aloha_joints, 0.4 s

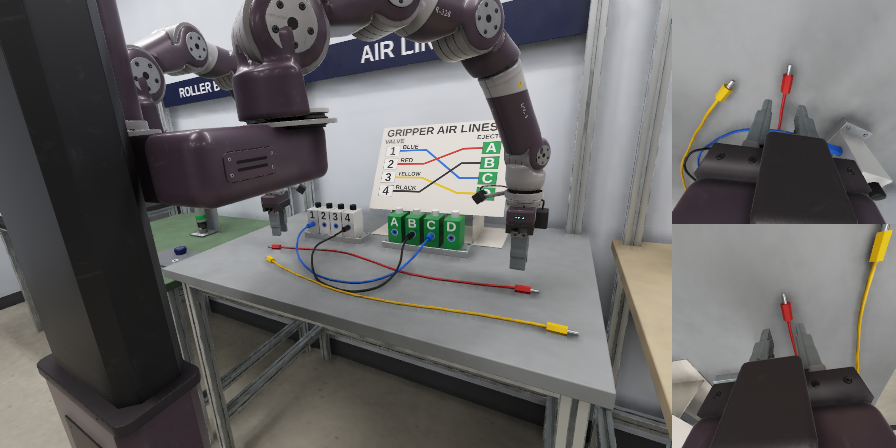R joints 33 71 18 61 1 30 57, 462 -445 891, 0 0 -100, -100 0 0, 35. L joints 8 64 22 76 0 18 96, 476 247 888, -1 0 -100, 97 24 0, 35. Torso joints 890. Base. Camera -306 -497 1200, 80 53 -28, 53 -84 -8
[0.140, 1.114, 0.390, 1.327, -0.008, 0.313, 1.683, 0.37, 0.571, 1.236, 0.320, 1.065, 0.012, 0.517, 0.992, 0.37, 0.890, 0.000, 0.000, 0.000]

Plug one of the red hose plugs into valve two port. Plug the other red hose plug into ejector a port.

[0.183, 1.215, 0.382, 1.246, 0.005, 0.301, 1.650, 0.37, 0.588, 1.354, 0.297, 0.972, -0.004, 0.521, 0.989, 0.37, 0.890, 0.000, 0.000, 0.000]
